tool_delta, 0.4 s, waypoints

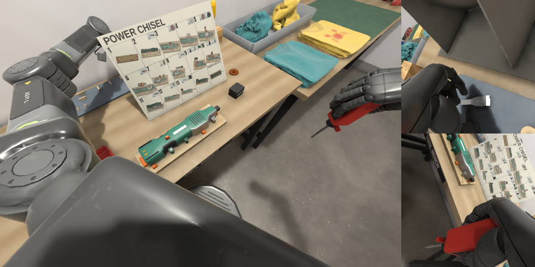R 370 290 216, 3 98 21, -96 -3 27, 34, tips 5 21 124, 22 67 126, 5 72 126, -13 61 122, -28 61 108. L -285 440 606, 5 98 17, -100 5 -3, 13, tips 17 -28 106, 18 -67 107, 6 -43 74, -10 -40 66, -22 -39 60. Base. Head 26 57. Camera 469, -3 87 48, 100 3 0

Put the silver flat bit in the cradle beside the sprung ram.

R500500499500500500486t508541485i498478492m499484495r501494498 L487484522500499501501t500501500m500500499r500500499l500500500 B500500500
